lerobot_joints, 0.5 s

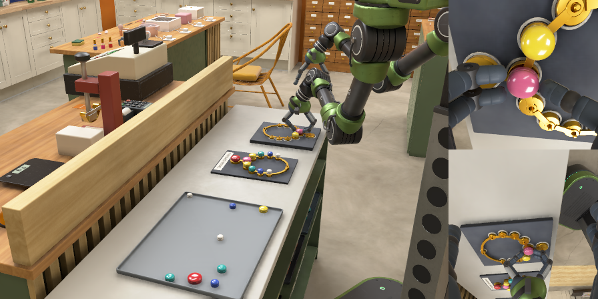R joints 9 42 77 35 -93 153, 700 -231 992, -14 22 -97, -84 -54 0, 126, tips 0 -75 146, 12 74 147, -12 74 147. L joints -32 22 87 -32 -90 -123, 567 -23 853, -6 -3 -100, 86 50 -6, 29, tips 0 24 129, 12 -23 130, -12 -22 130. Torso joints 595. Base. Camera -712 1380 1608, 72 -57 -41, -62 -79 0
{"right_j1.pos": 9.3, "right_j2.pos": 41.5, "right_j3.pos": 76.7, "right_j4.pos": 35.4, "right_j5.pos": -92.7, "right_j6.pos": 153.3, "right_grip.pos": 100, "right_thumb_x.pos": 0.0, "right_thumb_y.pos": -74.9, "right_thumb_z.pos": 145.6, "right_index_x.pos": 11.5, "right_index_y.pos": 73.6, "right_index_z.pos": 146.7, "right_middle_x.pos": -11.5, "right_middle_y.pos": 73.6, "right_middle_z.pos": 146.7, "left_j1.pos": -32.0, "left_j2.pos": 22.4, "left_j3.pos": 87.0, "left_j4.pos": -31.8, "left_j5.pos": -90.3, "left_j6.pos": -123.4, "left_grip.pos": 23, "left_thumb_x.pos": 0.0, "left_thumb_y.pos": 23.5, "left_thumb_z.pos": 128.8, "left_index_x.pos": 11.5, "left_index_y.pos": -22.7, "left_index_z.pos": 129.8, "left_middle_x.pos": -11.5, "left_middle_y.pos": -22.2, "left_middle_z.pos": 129.8, "t1.pos": 594.6, "forward.pos": 0.0, "left.pos": 0.0, "turn_left.pos": 0.0}

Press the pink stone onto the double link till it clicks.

{"right_j1.pos": 9.3, "right_j2.pos": 41.5, "right_j3.pos": 76.7, "right_j4.pos": 35.4, "right_j5.pos": -92.7, "right_j6.pos": 153.2, "right_grip.pos": 100, "right_thumb_x.pos": 0.0, "right_thumb_y.pos": -74.8, "right_thumb_z.pos": 145.6, "right_index_x.pos": 11.5, "right_index_y.pos": 73.6, "right_index_z.pos": 146.8, "right_middle_x.pos": -11.5, "right_middle_y.pos": 73.6, "right_middle_z.pos": 146.8, "left_j1.pos": -32.8, "left_j2.pos": 21.9, "left_j3.pos": 89.1, "left_j4.pos": -33.7, "left_j5.pos": -90.6, "left_j6.pos": -124.0, "left_grip.pos": 24, "left_thumb_x.pos": 0.0, "left_thumb_y.pos": 23.9, "left_thumb_z.pos": 129.2, "left_index_x.pos": 11.5, "left_index_y.pos": -22.7, "left_index_z.pos": 129.4, "left_middle_x.pos": -11.5, "left_middle_y.pos": -23.8, "left_middle_z.pos": 130.3, "t1.pos": 594.6, "forward.pos": 0.0, "left.pos": 0.0, "turn_left.pos": 0.0}
